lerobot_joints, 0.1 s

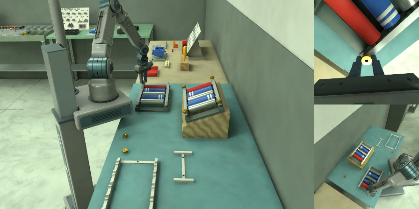R joints -56 42 -26 115 36 31 79, 434 259 915, 0 0 -100, -97 -26 0, 24. Torso joints 613. Base. Camera -360 -1313 1637, 44 77 -46, 86 -51 -3
{"j1.pos": -55.6, "j2.pos": 41.9, "j3.pos": -26.3, "j4.pos": 115.2, "j5.pos": 35.9, "j6.pos": 31.1, "j7.pos": 78.8, "grip.pos": 22, "t1.pos": 613.1, "forward.pos": 0.0, "left.pos": 0.0, "turn_left.pos": 0.0}

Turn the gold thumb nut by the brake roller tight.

{"j1.pos": -60.1, "j2.pos": 43.8, "j3.pos": -32.1, "j4.pos": 114.9, "j5.pos": 41.8, "j6.pos": 33.6, "j7.pos": 97.6, "grip.pos": 35, "t1.pos": 613.2, "forward.pos": 0.0, "left.pos": 0.0, "turn_left.pos": 0.0}
